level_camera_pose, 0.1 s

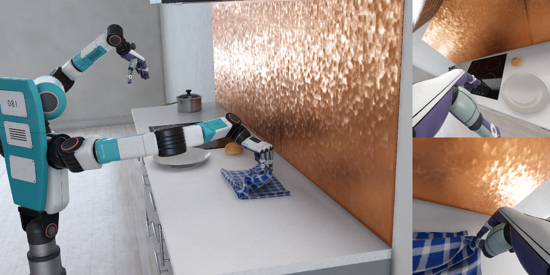R 203 607 1780, 22 96 -14, 82 -27 -51, 0, tips 15 42 120, 17 55 121, 7 32 70, -8 29 65, -16 31 57. L -310 301 2175, 0 100 0, -56 0 -83, 93, tips 15 10 122, 21 -103 119, 4 -105 123, -13 -106 119, -28 -102 98. Camera 1615, -1 26 97, 100 5 0
R551652695522596486582473449000t500500500i500500500m500500500r500500500l500500500 L423575794500600500444500417093t500500500i500500500m500500500r500500500l500500500

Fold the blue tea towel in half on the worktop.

R556657693525596485581471450000t504526486i506470484r499500498l500500501
